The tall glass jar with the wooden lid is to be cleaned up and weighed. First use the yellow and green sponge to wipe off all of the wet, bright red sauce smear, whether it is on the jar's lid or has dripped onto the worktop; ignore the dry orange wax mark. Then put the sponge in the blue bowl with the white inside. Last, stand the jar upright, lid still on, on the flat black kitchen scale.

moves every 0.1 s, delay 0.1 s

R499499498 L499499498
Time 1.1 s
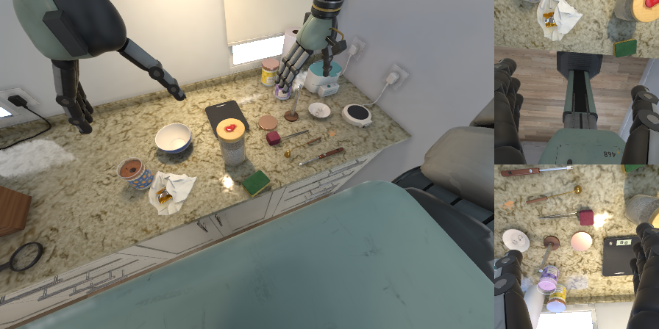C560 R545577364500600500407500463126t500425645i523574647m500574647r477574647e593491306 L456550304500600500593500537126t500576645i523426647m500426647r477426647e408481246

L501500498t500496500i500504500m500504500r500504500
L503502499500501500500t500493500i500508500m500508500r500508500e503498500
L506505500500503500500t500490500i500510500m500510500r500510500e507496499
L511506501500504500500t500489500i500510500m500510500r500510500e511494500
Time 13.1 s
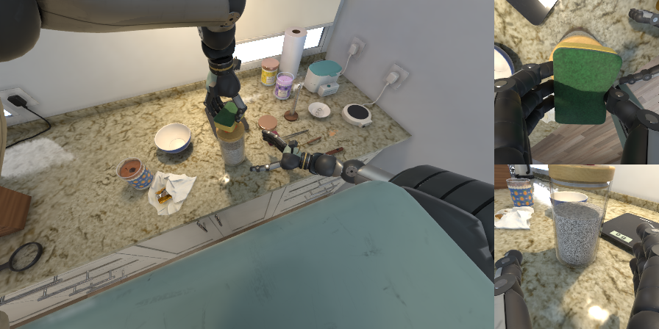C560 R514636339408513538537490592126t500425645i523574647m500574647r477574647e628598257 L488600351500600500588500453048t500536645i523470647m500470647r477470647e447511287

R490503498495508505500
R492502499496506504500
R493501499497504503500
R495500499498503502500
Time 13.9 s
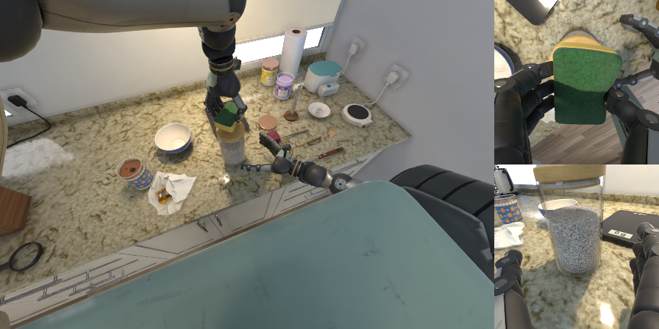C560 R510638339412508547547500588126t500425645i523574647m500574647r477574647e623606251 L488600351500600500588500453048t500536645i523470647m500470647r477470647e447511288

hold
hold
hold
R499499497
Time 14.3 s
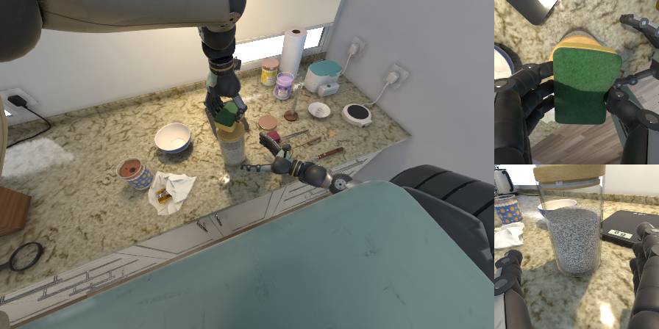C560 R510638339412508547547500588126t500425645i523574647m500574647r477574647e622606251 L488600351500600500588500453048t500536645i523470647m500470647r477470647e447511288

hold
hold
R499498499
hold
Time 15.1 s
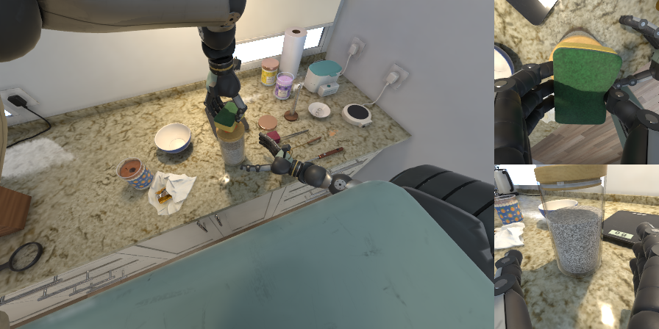C560 R509638339412508547547500588126t500425645i523574647m500574647r477574647e622606251 L488600351500600500588500453048t500536645i523470647m500470647r477470647e447511288

R490500503
R486501505
R483501507
R481501508
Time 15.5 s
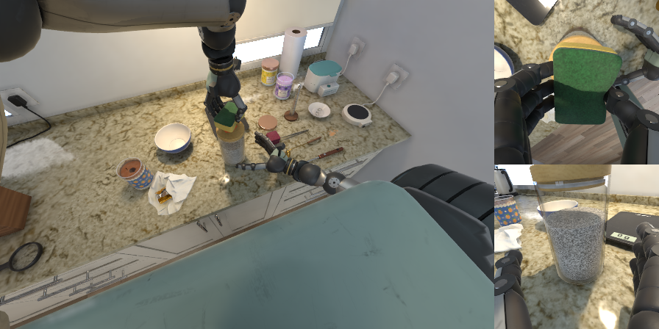C560 R505638341412508547547500588126t500425645i523574647m500574647r477574647e619609253 L488600351500600500588500453048t500536645i523470647m500470647r477470647e447511288

R480501508
R480501508
R480501509
R480501509
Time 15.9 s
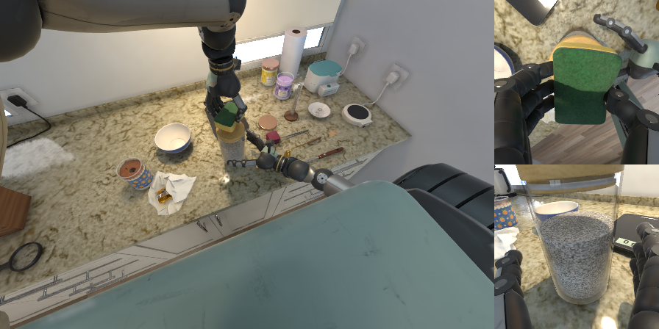C560 R497639346412508547547500588126t500425645i523574647m500574647r477574647e613615257 L488600351500600500588500453048t500536645i523470647m500470647r477470647e447511287

R481501508
R485500507
R487500505
R491500503
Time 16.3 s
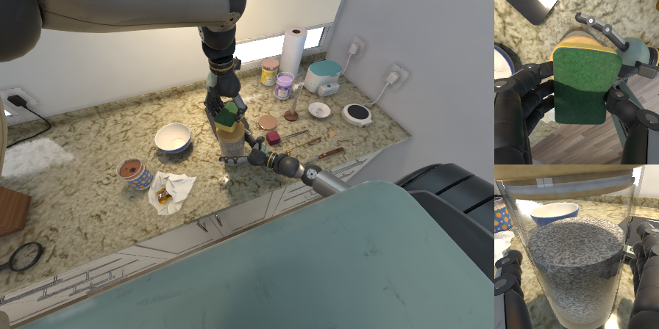C560 R489640350412508547547500588126t500425645i523574647m500574647r477574647e605621262 L488600351500600500588500453048t500536645i523470647m500470647r477470647e447511287

R494500501
hold
hold
Rt500501500i500499500m500499500r500499500
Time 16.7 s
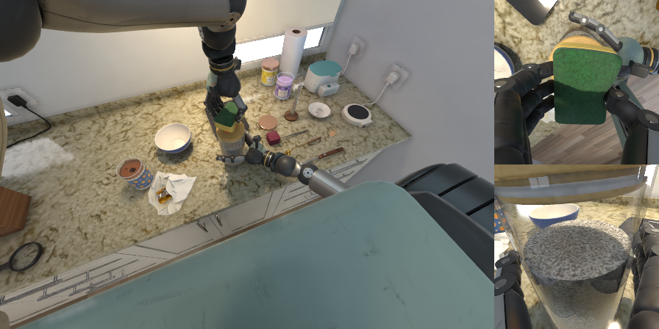C560 R487640350412508547547500588126t500425645i523574647m500574647r477574647e604621263 L488600351500600500588500453048t500536645i523470647m500470647r477470647e447511287

Rt500505500i500495500m500495500r500495500
hold
Rt500504500i500496500m500496500r500496500
Rt500503500i500496500m500496500r500496500
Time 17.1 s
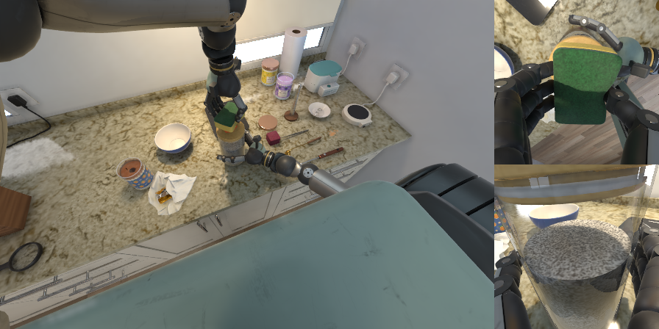C560 R487640350412508547547500588121t500430645i523568647m500568647r477568647e604621263 L488600351500600500588500453048t500536645i523470647m500470647r477470647e447511287

Rt500503500i500496500m500496500r500496500
Rt500503500i500496500m500496500r500496500
R499500499t500503499i500496499m500496499r500496499
Rt500503500i500496500m500496500r500496500
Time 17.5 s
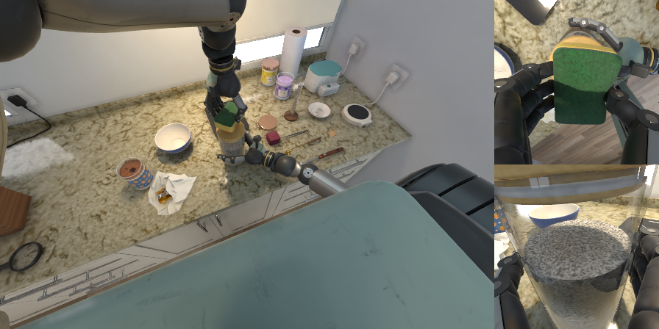C560 R487640351412508547547500588112t500433645i523563647m500563647r477563647e604621263 L488600351500600500588500453048t500536645i523470647m500470647r477470647e447511287

Rt500503500i500496500m500496500r500496500
Rt500503500i500495500m500495500r500495500
Rt500504500
Rt500504500i500496500m500496500r500496500
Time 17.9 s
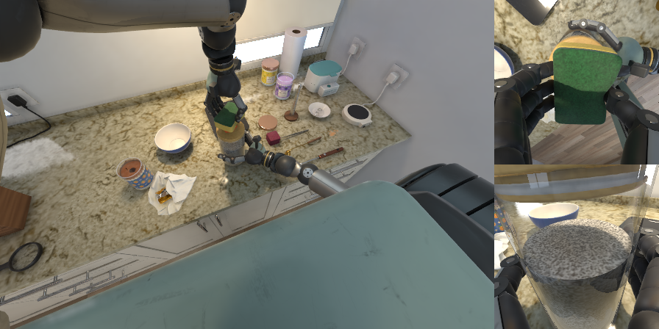C560 R487640351412508547547500588103t500437645i523558647m500558647r477558647e604621263 L488600351500600500588500453048t500536645i523470647m500470647r477470647e447511287

Rt500504500i500495500m500495500r500495500
Rt500504500i500495500m500495500r500495500
Rt500504499i500495500m500500499r500501500
Rt500504499i500501500m500501500r500501500
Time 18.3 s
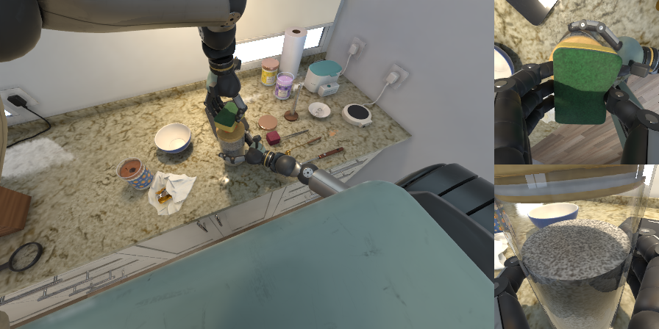C560 R487640351412508547547500588096t500441645i523554647m500555646r477556646e604621263 L488600350500600500588500453048t500536645i523470647m500470647r477470647e447511287

Rt500504499i500501500
Rt500504500
Rt500504500
Rt500502501i500497501m500497501r500497501
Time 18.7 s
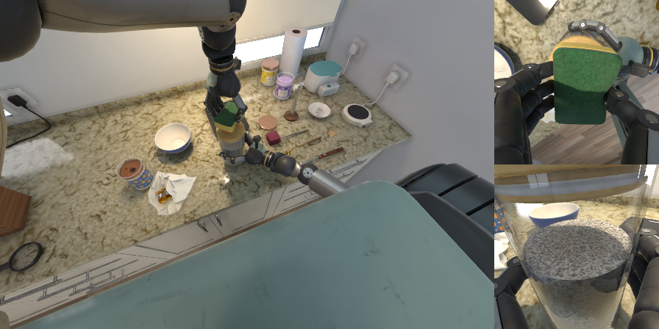C560 R487640351412508547547500588094t500445645i523555646m500557646r477557646e604621263 L488600350500600500588500453048t500536645i523470647m500470647r477470647e447511287

Rt500511501i500492501m500492501r500492501
Rt500521500i500487501m500487501r500487501
Rt500524499i500486500m500486500r500486500
Rt500524499
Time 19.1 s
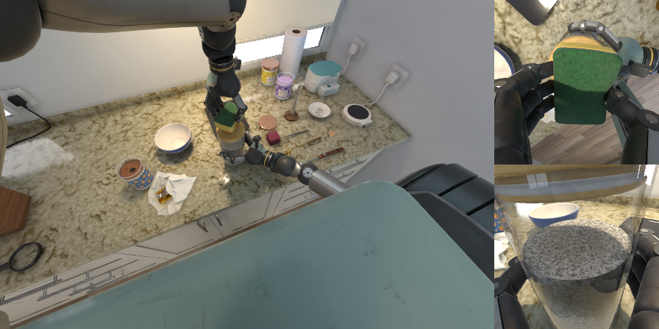C560 R487640351412508547547500588090t500446645i523553647m500554647r477555647e604621263 L488600350500600500588500453048t500536645i523470647m500470647r477470647e447511287

hold
hold
Rr500487501
hold
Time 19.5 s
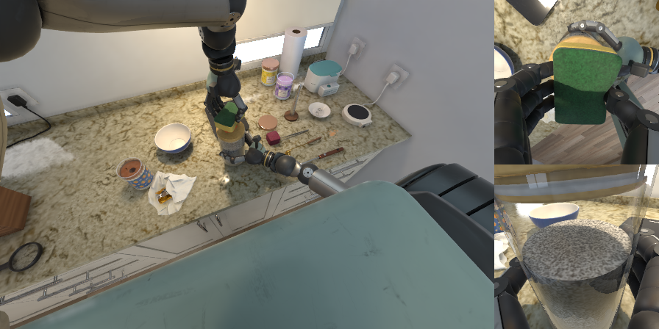C560 R487640351412508547547500588090t500446645i523553647m500554647r477555647e604621263 L488600350500600500588500453048t500536645i523470647m500470647r477470647e447511287

hold
L499500498
L499502498
L499504498
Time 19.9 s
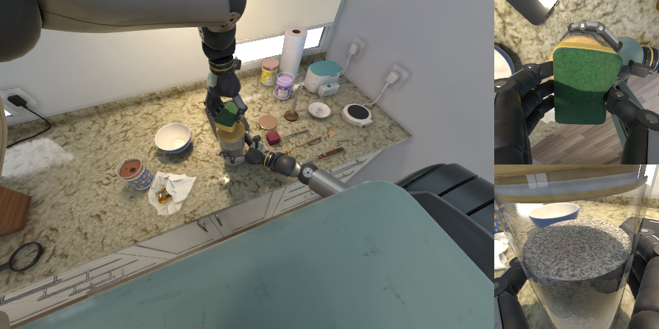C560 R487640351412508547547500588090t500446645i523553647m500554647r477555647e604621263 L488600350500600500588500453048t500536645i523470647m500470647r477470647e447511287

L499506499
L499509499
L499512499
L498513499
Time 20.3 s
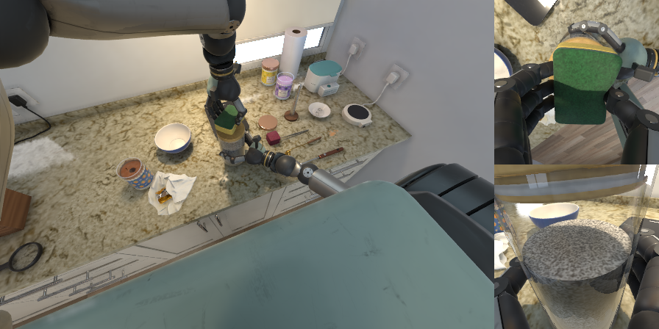C560 R487640351412508547547500588090t500446645i523553647m500554647r477555647e604621263 L488604351500600500588500453048t500536645i523470647m500470647r477470647e447512288

L497513499
L497511499
L498508499
L498505499
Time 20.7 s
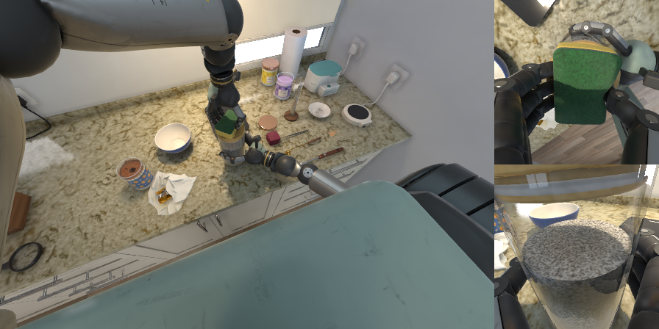C560 R487640351412508547547500588090t500446645i523553647m500554647r477555647e604621263 L487610351500600500588500453048t500536645i523470647m500470647r477470647e446516290

L498503498
L499502498
hold
hold
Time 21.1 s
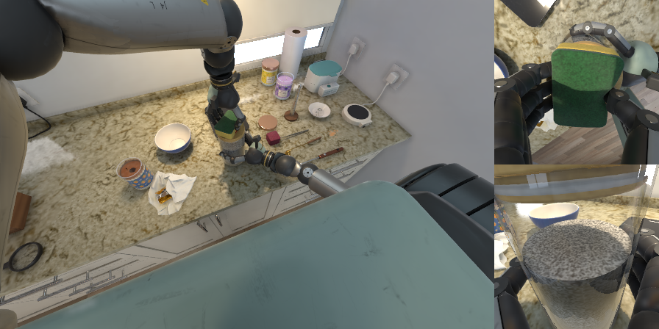C560 R487640351412508547547500588090t500447645i523553647m500554647r477555647e604621263 L487611351500600500588500453048t500536645i523471647m500470647r477470647e446516290

L498501497
L495501493
L491501489
L492501486
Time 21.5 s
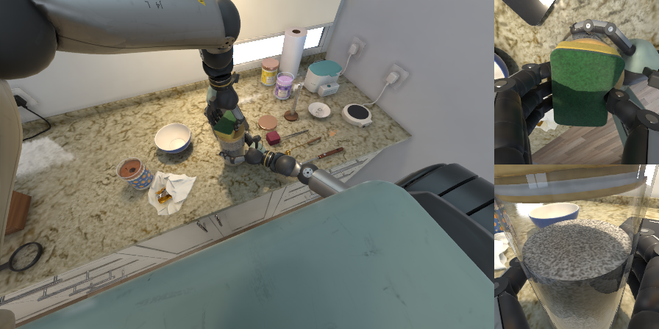C560 R487640350412508547547500588090t500446645i523553647m500554647r477555647e604621263 L485611350500600500588500453048t500536645i523471647m500471647r477471647e443515289

R500499498 L495501486
L500501487
L503501490
L506501494t500496500
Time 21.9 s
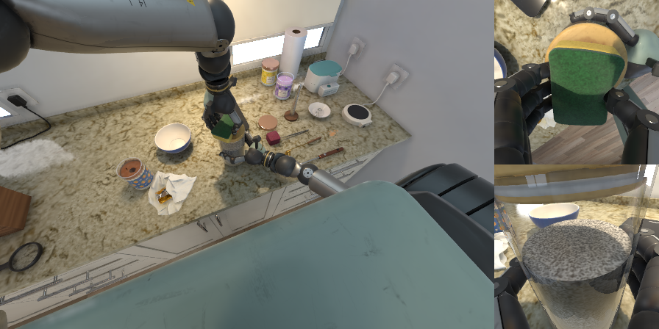C560 R487640350412508547547500588090t500446645i523553647m500554646r477555647e604621263 L485611346500600501588500453048t500536645i523471647m500470647r477471647e440514289

L508501499
L510501503
L511500506
L511500510
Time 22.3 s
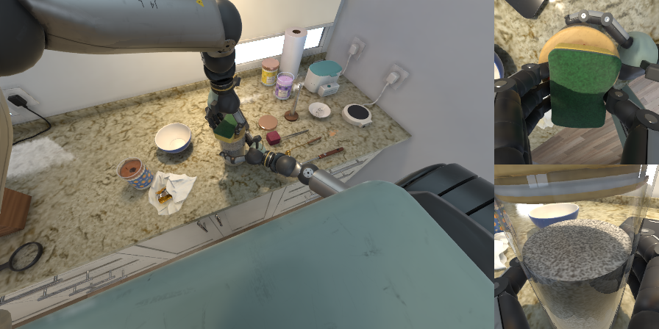C560 R487640351412508547547500588090t500447645i523553646m500554646r477555647e604621263 L488611347500600500588500453048t500536645i523470647m500470647r477470647e443515290

L509499512
L508499513
L505500513
L502500511
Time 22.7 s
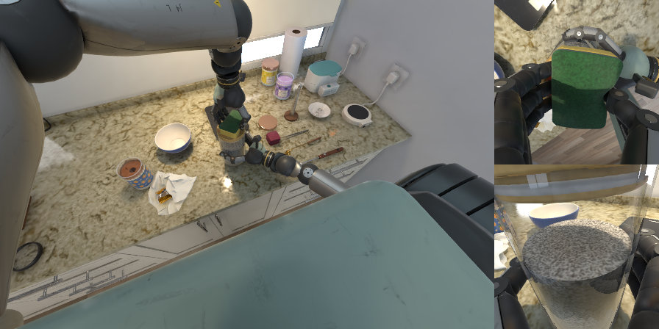C560 R487640351412508547547500588090t500447645i523553646m500554646r477555647e604621263 L491611353500600500588500453048t500536645i523471647m500470647r477470647e452518291

L499501508
L496501503
L493500500
L490500497
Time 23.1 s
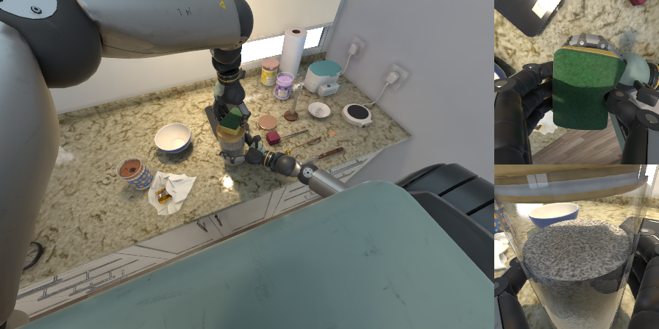C560 R487640351412508547547500588090t500447645i523553646m500554646r477555647e604622263 L490611356500600500588500453048t500537645i523471647m500471647r477471647e453519291

L488501494
L488501490
L489500487
L491500484500500500500
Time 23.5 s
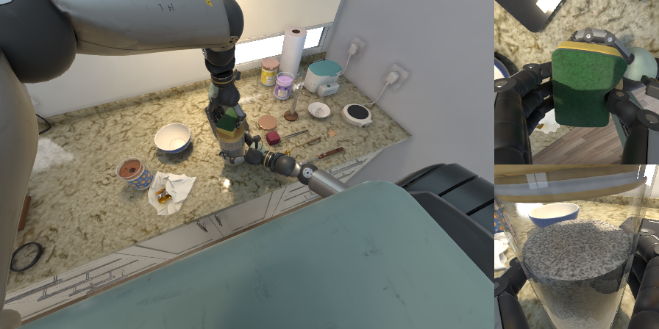C560 R487640350412508547547500588090t500447645i523553647m500554646r477555647e604622263 L487611353500600500588500453048t500537645i523471647m500471647r477472647e448517290

L493500483
L495501483
L497501485
L500500487
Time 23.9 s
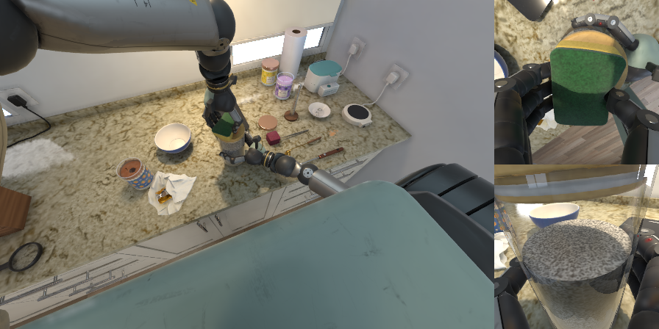C560 R487640350412508547547500588090t500447645i523553646m500554646r477555647e604621263 L485611348500600501588500453048t500537645i523471647m500471647r477471647e441515289

L503500490
L506501494
L508501498
L510501502
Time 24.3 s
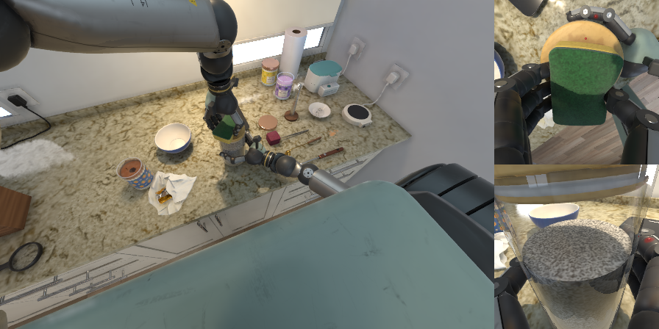C560 R487640350412508547547500588090t500447645i523553646m500554646r477555647e604621263 L486611346500600501588500453048t500536645i523470647m500470647r477470647e440514289

L510501506
L510501510
L509501513
L507501515
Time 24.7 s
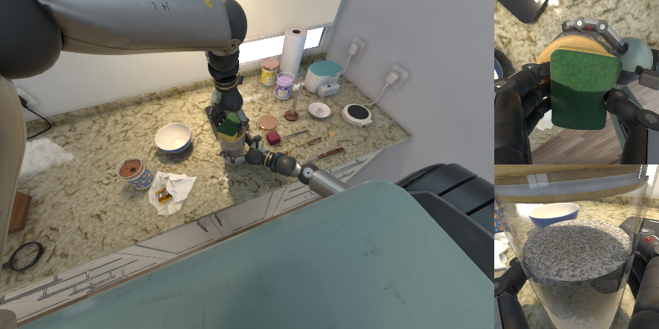C560 R487640351412508547547500588090t500447645i523553646m500554646r477555647e604621263 L490611349500600500588500453048t500536645i523470647m500470647r477470647e446516290

L504500515
L501501512
L498501509
L496501505
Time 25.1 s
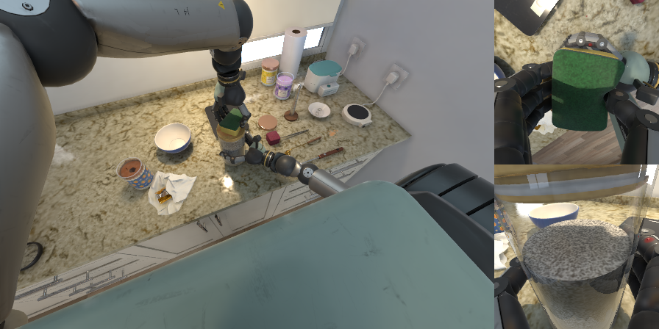C560 R487640351412508547547501588090t500447645i523553646m500554646r477555647e604621263 L491611355500600500588500453048t500536645i523471647m500471647r477471647e453519291

L493501502
L491501497
L490500493
L489500490
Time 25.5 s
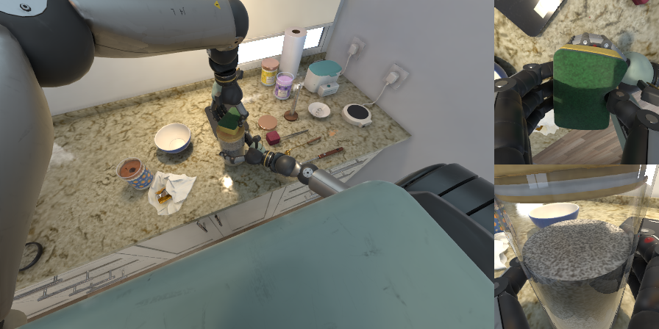C560 R487640350412508547547500588090t500447645i523553646m500554646r477555647e604622263 L488611355500600500588500453048t500537645i523472647m500472647r477472647e450518291

L488501487
L490501484
L492501482
L495502482
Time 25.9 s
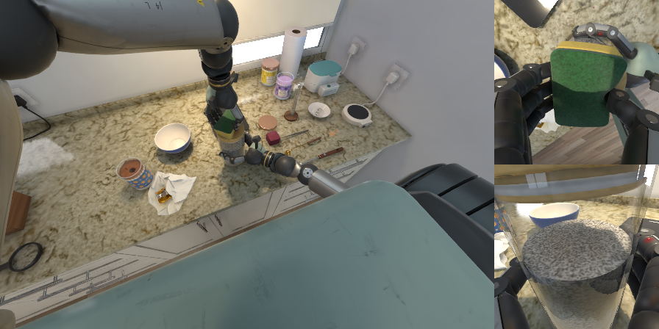C560 R487640350412508547547500588090t500447645i523553646m500554646r477555647e604621263 L485611350501600501588500453048t500537645i523471647m500471647r477471647e443515290

L497502484
L500501487
L503500490
L506500494
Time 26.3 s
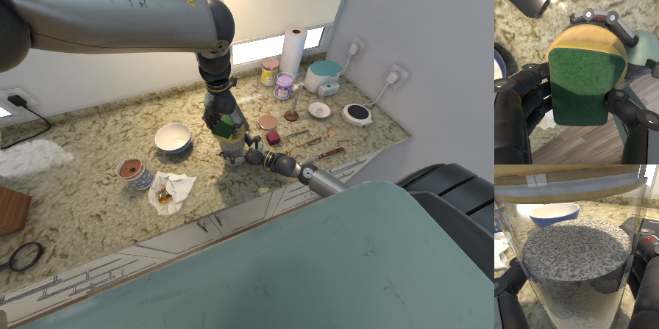C560 R487640350412508547547500588090t500447645i523553646m500554646r477555647e604621263 L485611346500600501588500453048t500536645i523471647m500471647r477471647e440514289

L507500498
L509500502
L510500506
L509500510
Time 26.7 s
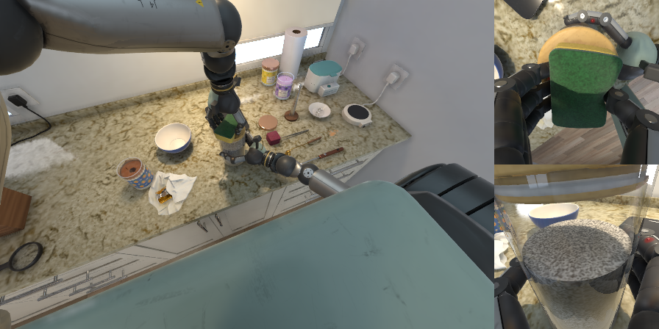C560 R488640351412508547547500588090t500447645i523553646m500554646r477555647e604621263 L489611348500600500588500453048t500536645i523470647m500470647r477470647e445515290

L508500513
L506500514
L504500514
L502500511
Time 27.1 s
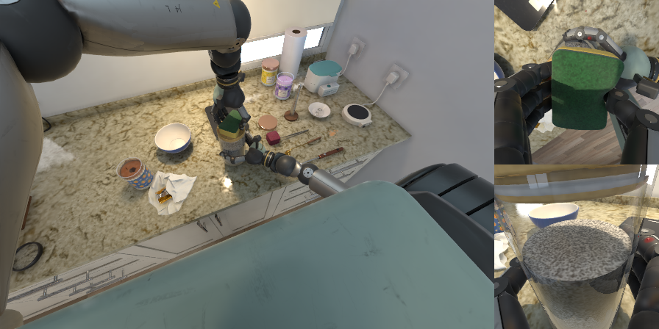C560 R487640351412508547547501588090t500447645i523553646m500554646r477555647e604621263 L491611354500600500588500453048t500536645i523471647m500470647r477470647e452518291

L499500508
L495500505
L492500502
L491500496
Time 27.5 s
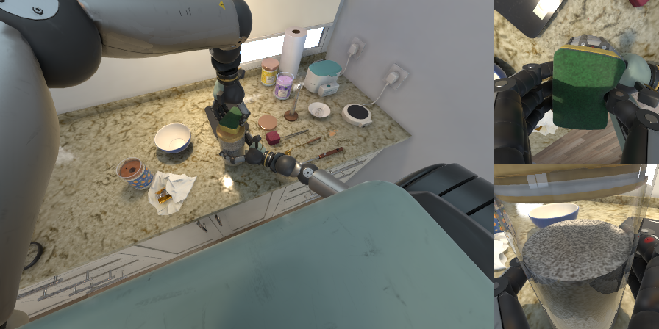C560 R487640351412508547547500588090t500447645i523553646m500554646r477555647e604622263 L490611356500600500588500453048t500537645i523471647m500471647r477471647e453519291

L490500491
L489500488
L490500487
L493500490
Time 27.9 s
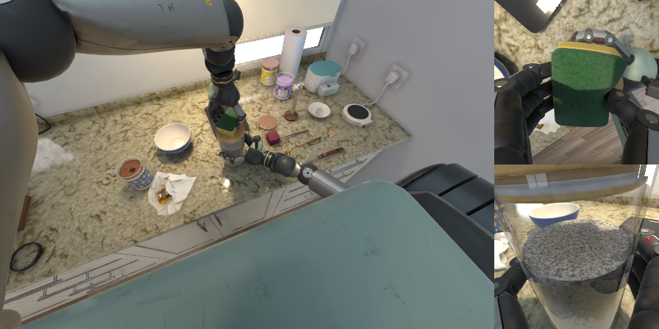C560 R487640350412508547547500588090t500447645i523553646m500554646r477555647e604622263 L486611353500600500588500453048t500537645i523471647m500471647r477471647e447516290

L497501494
hold
hold
L498498497
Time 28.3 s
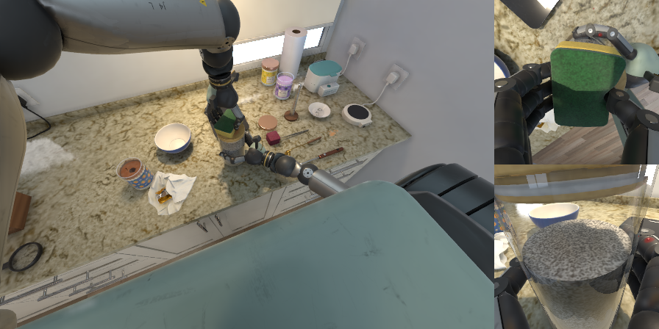C560 R487640350412508547547500588090t500447645i523553646m500554646r477555647e604621263 L486611352500600500588500453048t500537645i523471647m500471647r477471647e446516290

L498495497
L499492497
L500488498
L499483500
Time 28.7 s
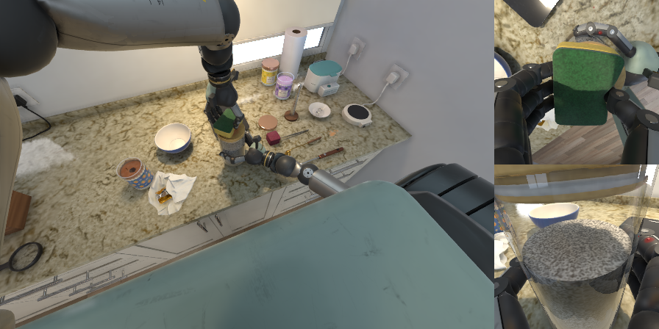C560 R487640350412508547547500588090t500447645i523553646m500554646r477555647e604621263 L486608352500600500588500453048t500537645i523471647m500471647r477471647e446514289

L497480502
L495480504
L494482504
L492485505
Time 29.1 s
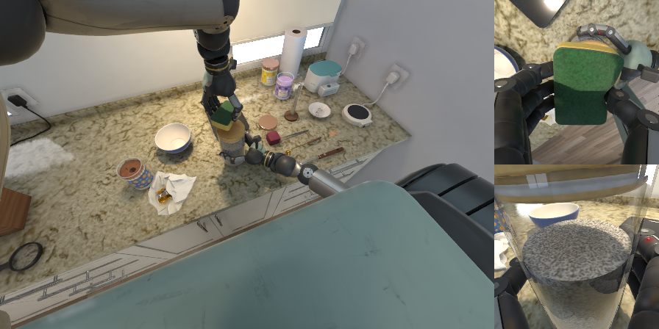C560 R487640350412508547547500588090t500447645i523553646m500554646r477555647e604621263 L484600354500600500588500453048t500537645i523471647m500471647r477471647e448511288

L491488507
L493492506
L495494504
L496496502
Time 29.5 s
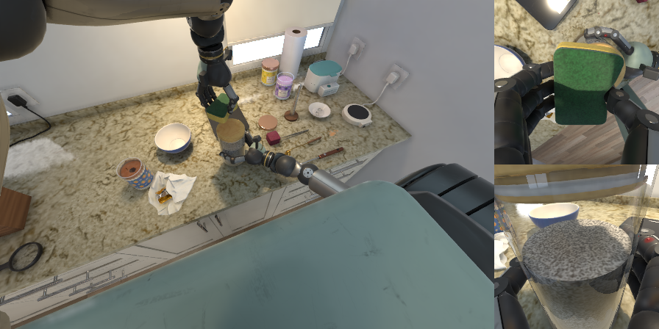C560 R487640350412508547547500588090t500447645i523553646m500554646r477555647e604621263 L481596357500600500588500453048t500537645i523471647m500471647r477471647e450510287

L497498500
hold
hold
hold
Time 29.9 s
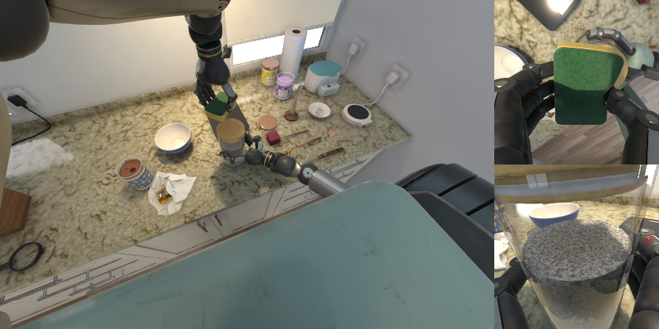C560 R487640350412508547547500588090t500447645i523553646m500554646r477555647e604621263 L481596358500600500588500453048t500537645i523471647m500471647r477471647e450510287

L499501498
L499503497
L500506495e497507504
L501510494
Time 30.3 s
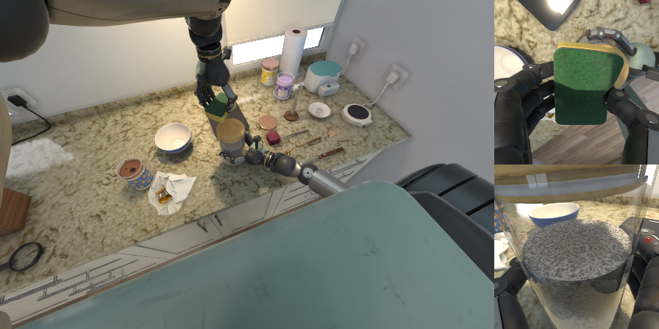C560 R487640350412508547547500588090t500447645i523553646m500554646r477555647e604621263 L481597357500600500588500453048t500537645i523471647m500471647r477471647e449511287

L502515493
L502517492
L501519492
L500518493
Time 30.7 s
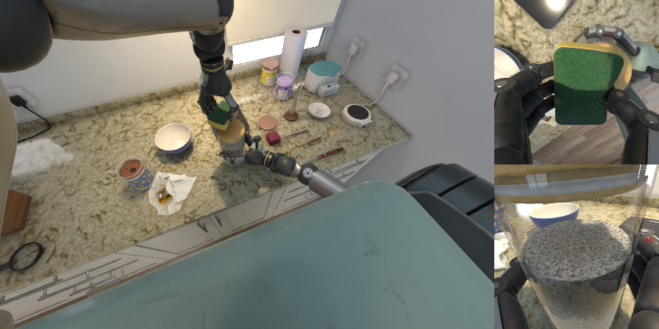C560 R487640350412508547547500588090t500447645i523553646m500554646r477555647e604621263 L482605355500600500588500453048t500537645i523471647m500471647r477471647e445514289

L500515494
L500512496
L500507498
L500505497
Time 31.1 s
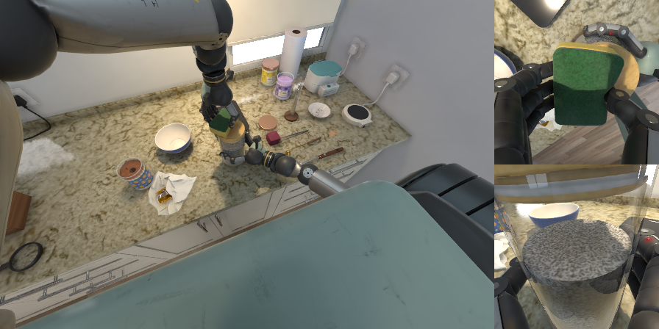C560 R487640350412508547547500588090t500447645i523553646m500554646r477555647e604621263 L482611354500600500588500453048t500537645i523471647m500471647r477471647e444517290

L499503492
L498501486
L500500482
L503501482
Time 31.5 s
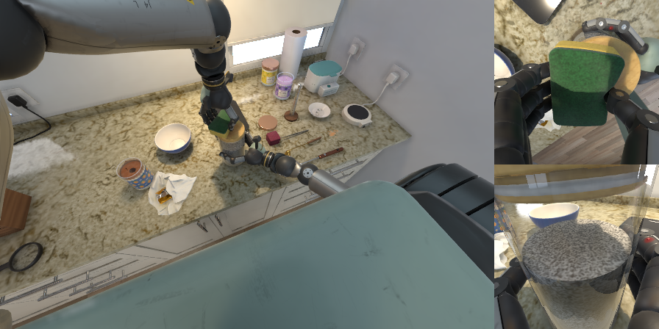C560 R487640350412508547547500588090t500446645i523553646m500554646r477555647e604621263 L482611351500600501588500453048t500537645i523471647m500471647r477471647e441516290

L508501484
L513501488
L516501493
L517501498
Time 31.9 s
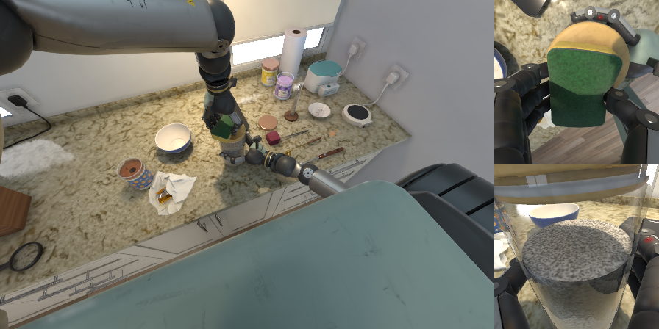C560 R488640350412508547547500588090t500447645i523553646m500554646r477555647e604621263 L486611346500600501588501453048t500536645i523470647m500470647r477470647e441515289

L516502503
L514502508
L510501512
L506501515
